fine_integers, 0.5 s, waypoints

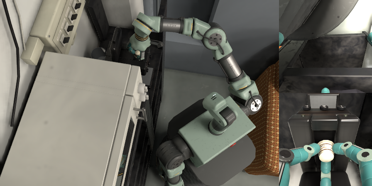R 516 73 1378, 10 15 -98, -27 96 12, 23, tips 0 -19 147, 18 12 147, -16 10 146. L 49 243 468, 12 1 -99, -94 32 -11, 142, tips 0 82 147, 71 -41 147, -71 -41 147. Camera -36 332 2484, 32 -13 -94, -55 -83 -7
51641,7335,137754,-4025,29843,2078,2340,0,-1917,14652,1781,1153,14681,-1588,990,14591,4932,24270,46832,-17711,24672,-896,14210,0,8176,14668,7068,-4081,14675,-7071,-4083,14673

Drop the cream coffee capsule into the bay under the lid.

51909,7121,137157,-4023,29834,2060,838,0,-1527,14543,1183,676,14425,-1186,843,14419,4938,24288,46822,-17697,24667,-893,14210,0,8176,14668,7068,-4081,14675,-7071,-4083,14673
